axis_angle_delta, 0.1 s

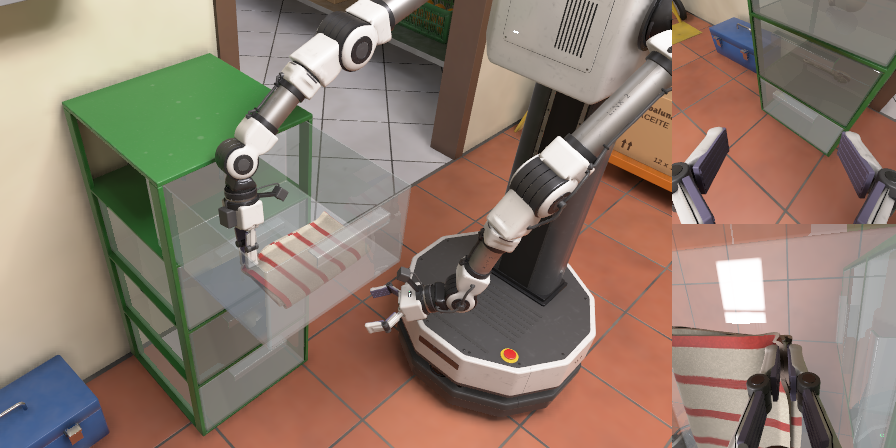R 727 -228 690, 12 24 -96, 0 -97 -24, 7. L 508 -73 498, 55 -70 -45, -79 -61 0, 96. Camera 1257 534 1580, -54 -53 -65, -72 69 4

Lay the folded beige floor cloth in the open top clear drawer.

right position: -0.1 0.2 0.8; rotation: 0.04 0.90 -0.43 0.1; gripper: 0.7
left position: 0.0 0.0 0.0
